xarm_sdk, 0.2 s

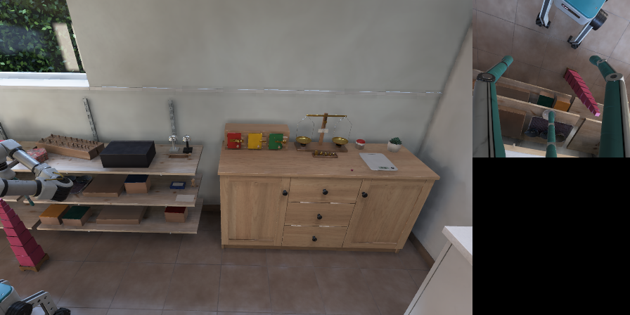R 407 30 279, 0 0 -100, 0 100 0, 175, tips 0 -96 200, 83 48 200, -83 48 200. Base. Camera -356 -1337 1166, 85 20 -50, 24 -97 1
arm.set_servo_cartesian([407.4, 30.3, 279.4, 179.9, -0.1, -180.0])
arm.set_gripper_position(850)
arm.move_thumb(0.0, -96.2, 199.6)
arm.move_index(83.2, 47.9, 199.6)
arm.move_middle(-83.1, 48.1, 199.6)
base.move(0.0, 0.0, 0.0)

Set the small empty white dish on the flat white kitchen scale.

arm.set_servo_cartesian([414.1, 28.4, 274.5, 178.6, 0.6, -180.0])
arm.move_thumb(0.0, -95.2, 200.6)
arm.move_index(81.2, 46.9, 200.6)
arm.move_middle(-82.1, 47.1, 200.6)
